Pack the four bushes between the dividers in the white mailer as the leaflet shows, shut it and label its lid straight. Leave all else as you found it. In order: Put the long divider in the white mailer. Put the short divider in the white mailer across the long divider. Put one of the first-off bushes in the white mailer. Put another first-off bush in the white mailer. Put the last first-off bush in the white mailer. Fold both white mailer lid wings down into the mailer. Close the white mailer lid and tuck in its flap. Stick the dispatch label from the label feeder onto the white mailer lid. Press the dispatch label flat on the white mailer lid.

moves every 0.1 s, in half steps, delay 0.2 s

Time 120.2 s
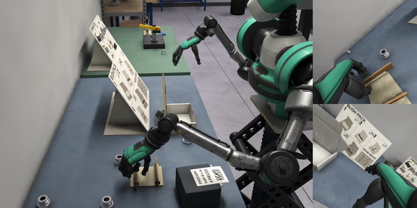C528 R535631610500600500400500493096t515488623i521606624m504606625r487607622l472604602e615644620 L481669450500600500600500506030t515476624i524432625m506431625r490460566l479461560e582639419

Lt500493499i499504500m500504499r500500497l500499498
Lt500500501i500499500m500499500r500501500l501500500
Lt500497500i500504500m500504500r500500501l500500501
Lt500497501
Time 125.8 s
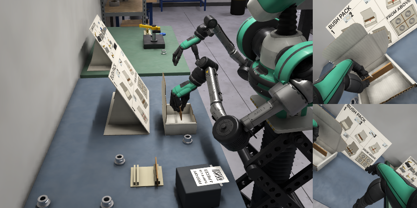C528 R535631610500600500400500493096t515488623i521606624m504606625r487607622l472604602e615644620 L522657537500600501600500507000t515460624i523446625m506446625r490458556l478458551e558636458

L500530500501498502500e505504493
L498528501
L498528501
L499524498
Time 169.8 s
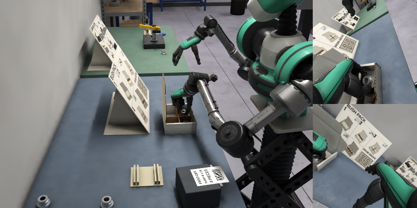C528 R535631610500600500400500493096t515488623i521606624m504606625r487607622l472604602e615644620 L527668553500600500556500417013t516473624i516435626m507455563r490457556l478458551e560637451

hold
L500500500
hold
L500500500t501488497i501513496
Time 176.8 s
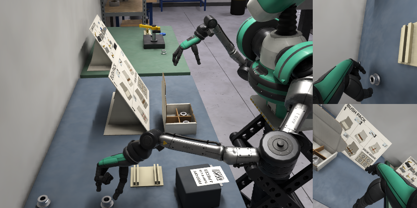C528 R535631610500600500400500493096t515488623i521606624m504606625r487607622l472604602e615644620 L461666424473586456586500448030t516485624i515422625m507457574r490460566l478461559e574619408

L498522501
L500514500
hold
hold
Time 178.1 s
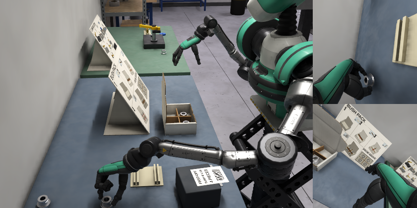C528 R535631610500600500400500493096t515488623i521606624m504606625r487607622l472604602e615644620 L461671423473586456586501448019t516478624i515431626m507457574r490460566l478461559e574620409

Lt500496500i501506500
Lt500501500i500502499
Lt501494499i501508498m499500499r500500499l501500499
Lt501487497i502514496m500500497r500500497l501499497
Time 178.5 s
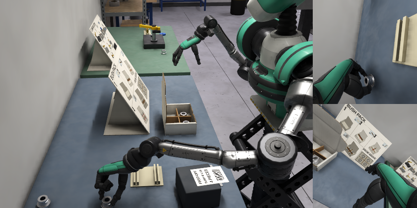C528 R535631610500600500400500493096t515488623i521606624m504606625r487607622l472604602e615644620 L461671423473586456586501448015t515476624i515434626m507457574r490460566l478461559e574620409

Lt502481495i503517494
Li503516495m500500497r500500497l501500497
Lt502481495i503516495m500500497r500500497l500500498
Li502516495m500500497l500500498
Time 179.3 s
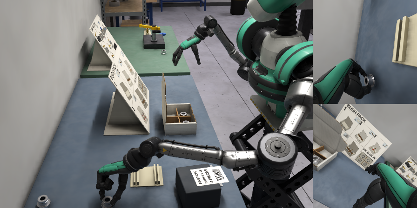C528 R535631610500600500400500493096t515488623i521606624m504606625r487607622l472604602e615644620 L461671423473586456586501448013t515475624i515436625m507456568r490460559l479461554e574620409

L500482500m500500497r500499498l500499498
L502466499e500482490
L503450497m500499498r500499498l500499499
L504440502
L505438509
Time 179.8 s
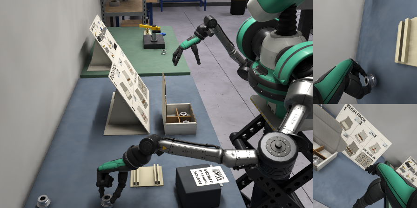C528 R535631610500600500400500493096t515488623i521606624m504606625r487607622l472604602e615644620 L461666423473586456586500448013t515475624i515436625m507456564r490459557l478459552e574617407

L512444524500504500500
L525456541500508500500
L538470559499512498500
L548482575499516498500
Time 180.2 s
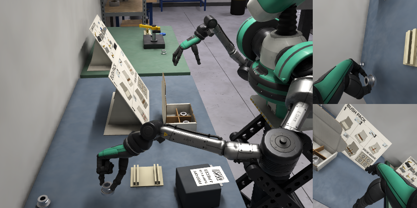C528 R535631610500600500400500493096t515488623i521606624m504606625r487607622l472604602e615644620 L463655426472586457585501447014t515475624i515436625m507455564r490458556l478458551e575614405

L555488584502518499500
L561490585502518499500
L562486586500518500500
L563488588499520498500
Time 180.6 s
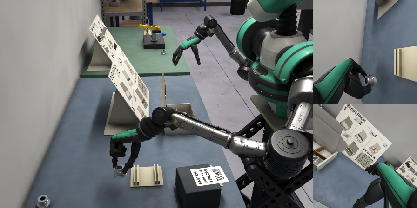C528 R535631610500600500400500493096t515488623i521606624m504606625r487607622l472604602e615644620 L473651442467586460578501438014t515475624i515436625m507455564r490458556l478458551e579614403

L564488589502520499500
L565490584502520499500e506496495
L567490580502522499500
L568490581499526498500
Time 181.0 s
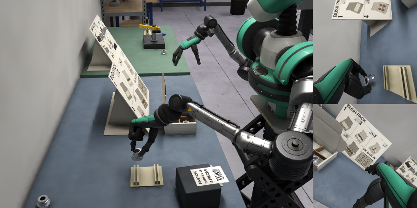C528 R535631610500600500400500493096t515488623i521606624m504606625r487607622l472604602e615644620 L486648460462586465569501428014t515475624i515436625m507455564r490458556l478458551e581615402

L571496584499528498500
L569496586500530500500
L568496584502532499500
L571498584502534499500
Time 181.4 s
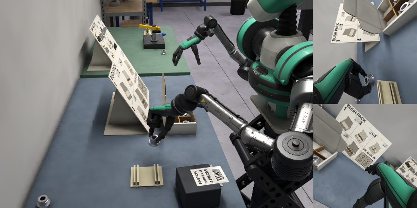C528 R535631610500600500400500493096t515488623i521606624m504606625r487607622l472604602e615644620 L500647477456585472555500416014t515475624i515436625m507455564r490458556l478458551e581615402

L569502583502534499500
L567506582500534500500
L560510587500536500500
L553510594500536500500
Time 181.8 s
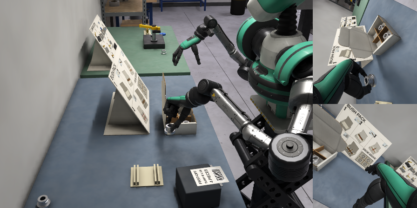C528 R535631610500600500400500493096t515488623i521606624m504606625r487607622l472604602e615644620 L514647494451585483533500406014t515475624i515436625m507455564r490458556l478458551e579619405

L538508601502536499500
L520506605502538499500
L507506605500538500500
L499508601500538500500
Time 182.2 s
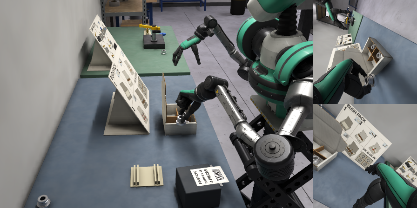C528 R535631610500600500400500493096t515488623i521606624m504606625r487607622l472604602e615644620 L523649515448586496508500400014t515475624i515436625m507455564r490458556l478458551e570625416

L494510597502536499500e447500568
L491512594502534499500
L487512583500530500500
L480514565500524500500
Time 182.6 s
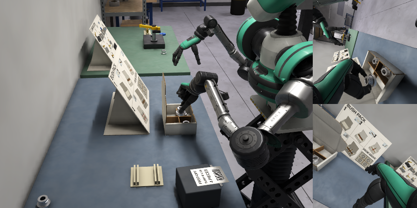C528 R535631610500600500400500493096t515488623i521606624m504606625r487607622l472604602e615644620 L523651536449586509482500402014t515475624i515436625m507455564r490458556l478458551e559625431

L471516547503520500500
L463520537503516500500
L463518527501514502500
L469512522500510500500
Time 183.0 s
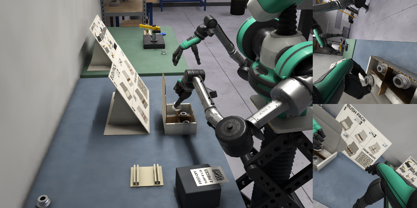C528 R535631611500600500400500493096t515488623i521606624m504606625r487607622l472604602e615644620 L519655549452586518465500406014t515475624i515436625m507455564r490458556l478458551e554625441

L481506515500506500500
hold
hold
hold
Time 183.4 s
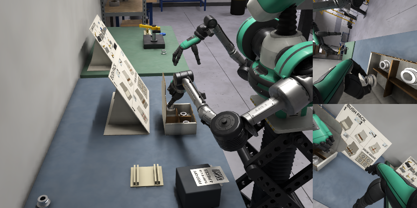C528 R535631610500600500400500493096t515488623i521606624m504606625r487607622l472604602e615644620 L513657554453586521459500409014t515475624i515436625m507455564r490458556l478458551e552625445

hold
L497508500
L494516499
L494522499
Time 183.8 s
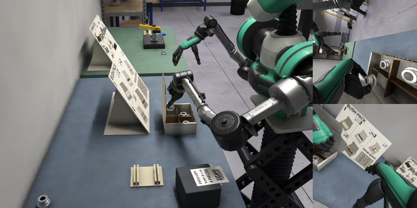C528 R535631610500600500400500493096t515488623i521606624m504606625r487607622l472604602e615644620 L513657554453586521460500409014t515475624i515436625m507455564r490458556l478458551e552625445

L496522498
L499522498
L499520498
L500518497
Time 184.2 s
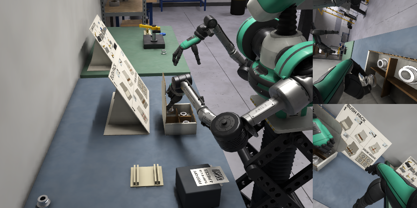C528 R535631610500600500400500493096t515488623i521606624m504606625r487607622l472604602e615644620 L512662553453586521460500409014t515475624i515436625m507455564r490458556l478458551e553626445

L502516499
L502516499
L502518499
L502518499
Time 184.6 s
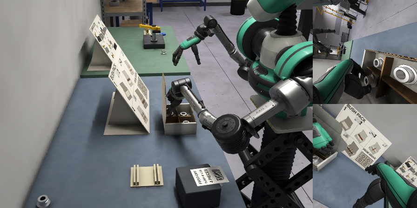C528 R535631610500600500400500493096t515488623i521606624m504606625r487607622l472604602e615644620 L512666553453586521460500409014t515475624i515436625m507455564r490458556l478458551e554628445

L500514500
L500506500
hold
hold
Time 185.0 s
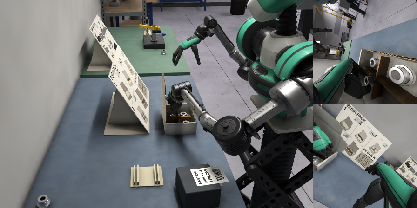C528 R535631610500600500400500493096t515488623i521606624m504606625r487607622l472604602e615644620 L512669553453586521460500408014t515475624i515436625m507455564r490458556l478458551e555629445

L500500500t501487497i502512497m500500499r500499500
Lt501495499i501504499
Lt500501500i500499500m500500501r500501500
Lt500501500m500500501r500501500
Lt500502500i500499500
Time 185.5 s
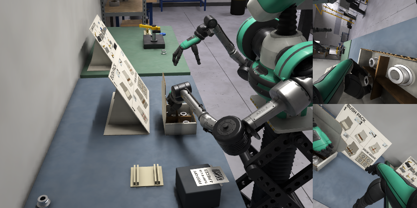C528 R535631610500600500400500493096t515488623i521606624m504606625r487607622l472604602e615644620 L512670553453586521460500409015t516475624i515435626m507455563r490457556l478458551e555629445

Lt500502500i500498500
Lt500505500i500494500m500500501r500500501l500501501
Lt500504500m500501505r500501502l500501504
Lt500501500m500500506r500501506l500501503
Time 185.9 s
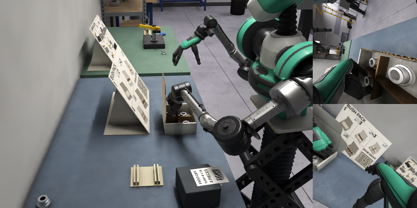C528 R535631610500600500400500493096t515488623i521606624m504606625r487607622l472604602e615644620 L512670553453586521460500409018t515478624i515433626m507455564r490459556l478459551e555629445

Lt500498500m500500506r500501504l501501506
Lm499500505r500500503
Lm499501504r500500502l501501504
Lm500500502r500500502
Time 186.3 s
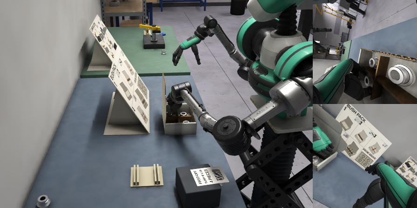C528 R535631610500600500400500493096t515488623i521606624m504606625r487607622l472604602e615644620 L512670553453586521460500409023t515480624i515428626m507456570r490460561l478460555e555629445

Lm500500502r500500502
Lm500500501r500500502
L500498500r500500502
L500490500
L502480499
L503470500
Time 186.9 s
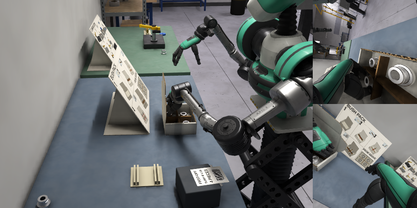C528 R535631610500600500400500493096t515488623i521606624m504606625r487607622l472604602e615644620 L512669553453586521460500409021t516479624i515428626m506457574r490460565l479461559e555629445

L503466500
L503464500
L503466497
L506468495500498500500
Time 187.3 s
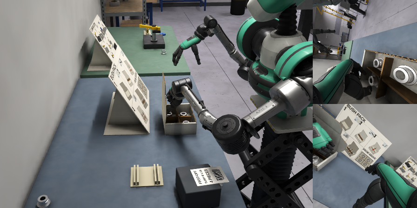C528 R535631610500600500400500493096t515488623i521606624m504606625r487607622l472604602e615644620 L513663553453586521460500409021t516479624i515428626m506457574r490460566l479461559e553627445

L512468490500496500500
L525470480500490500500
L535474467500484500500
L541478446500476500500
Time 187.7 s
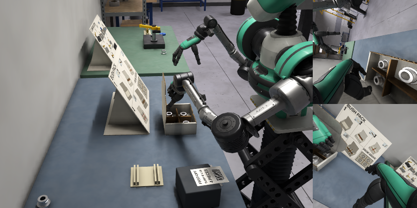C528 R535631610500600500400500493096t515488623i521606624m504606625r487607622l472604602e615644620 L514658552452586520461500408021t515479624i515428626m506457574r490460566l479461559e553625443

L543480429500472500500
L535482415500468500500
L523486407500466500500
L512492400499464498500
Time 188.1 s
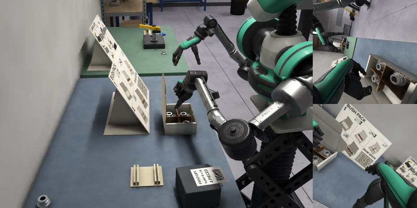C528 R535631610500600500400500493096t515488623i521606624m504606625r487607622l472604602e615644620 L522653542450585513475500403021t515479624i515428626m506457574r490460566l479461559e558626433

L504494397499462498500
L492492398499462498500
L481490400500464500500
L463494404500464500500
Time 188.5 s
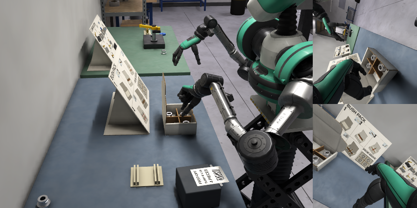C528 R535631610500600500400500493096t515488623i521606624m504606625r487607622l472604602e615644620 L525650519448586499504501400021t515479624i515428626m506457574r490460566l479461559e571624414

L450498409497464500500
L438496414497464500500e520474471
L433490418500464500500
L430488420500464500500
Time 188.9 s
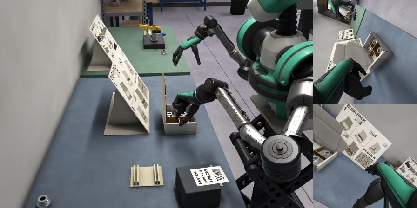C528 R535631610500600500400500493096t515488623i521606624m504606625r487607622l472604602e615644620 L517649499451586485529500404021t515479624i515428626m506457574r490460566l479461559e579619405

L430492423500466500500
L425496427498466501500
L422498429498468501500
L419500432498468501500
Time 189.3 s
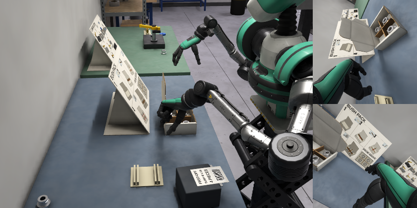C528 R535631610500600500400500493096t515488623i521606624m504606625r487607622l472604602e615644620 L503647482456586474552501414021t515479624i515428626m506457574r490460566l479461559e580616403

L419502432498470501500
L416500437498472501500
L413498440498472501500
L411498441498472501500
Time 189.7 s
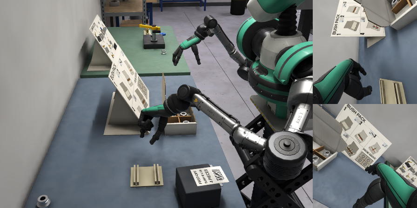C528 R535631610500600500400500493096t515488623i521606624m504606625r487607622l472604602e615644620 L488648469462586465568500426021t515479624i515428626m506457574r490460566l479461559e577617405

L411500441500474503500e461494529
L409502442500474503500
L411502444498474501500
L419502450498478501500
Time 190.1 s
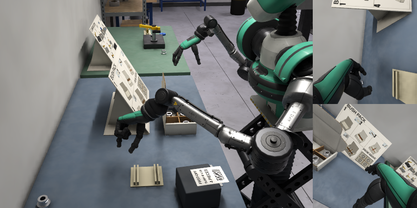C528 R535631610500600500400500493096t515488623i521606624m504606625r487607622l472604602e615644620 L470648456470586458581500441021t515479624i515428626m506457574r490460566l479461559e570617411

L429500457497482503500
L447500466498486504500
L463500476500490503500
L480500488
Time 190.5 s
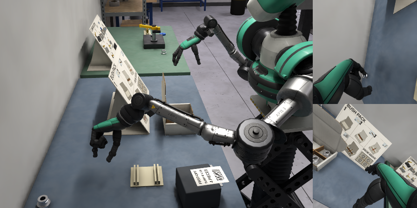C528 R535631610500600500400500493096t515488623i521606624m504606625r487607622l472604602e615644620 L452648444478585453590499456021t515479624i515428626m506457574r490460566l479461559e559615421

L493500498498498501500
hold
hold
hold
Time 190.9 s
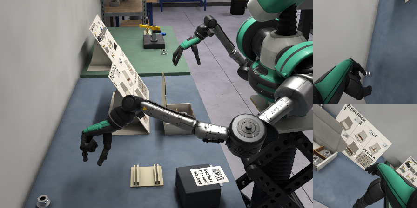C528 R535631610500600500400500493096t515488623i521606624m504606625r487607622l472604602e615644620 L448648442479585452592500460021t515479624i515428626m506457574r490460566l479461559e558614422

L502500499
hold
L502500496 B500500498
L502500493500498500500 B500501496
